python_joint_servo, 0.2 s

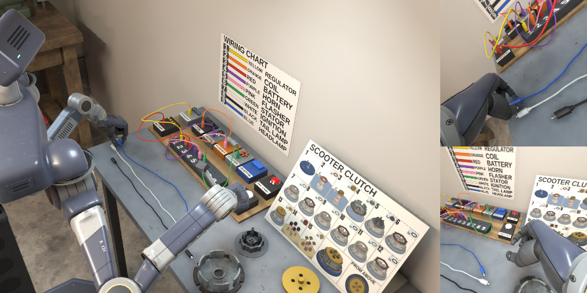R joints 89 70 -77 102 96 -63 16, 460 -304 177, -1 55 -83, 100 2 0, 7, tips 15 31 125, 15 63 125, 6 44 75, -10 41 67, -21 39 59. L joints -33 -4 55 121 15 -83 -17, 400 283 19, 1 0 -100, -100 0 -1, 1, tips 16 -35 124, 16 -57 125, 6 -45 64, -10 -43 58, -22 -41 52. Torso joints 561. Base. Camera -93 -1022 1114, 46 62 -63, 82 -57 4
right.servo_j([1.556, 1.224, -1.351, 1.778, 1.682, -1.105, 0.282])
right.gripper.move(0.007)
right.move_thumb(0.015, 0.031, 0.125)
right.move_index(0.015, 0.063, 0.125)
right.move_middle(0.006, 0.044, 0.075)
right.move_ring(-0.010, 0.041, 0.067)
right.move_little(-0.021, 0.039, 0.059)
left.servo_j([-0.580, -0.061, 0.959, 2.112, 0.267, -1.455, -0.303])
left.gripper.move(0.001)
left.move_thumb(0.016, -0.035, 0.124)
left.move_index(0.016, -0.057, 0.125)
left.move_middle(0.006, -0.045, 0.064)
left.move_ring(-0.010, -0.043, 0.058)
left.move_little(-0.022, -0.041, 0.052)
torso.move(0.561)
base.move(0.000, 0.000, 0.000)

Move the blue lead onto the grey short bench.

left.servo_j([-0.578, -0.061, 0.959, 2.100, 0.260, -1.446, -0.301])
left.gripper.move(0.000)
left.move_thumb(0.017, -0.041, 0.122)
left.move_index(0.017, -0.052, 0.123)
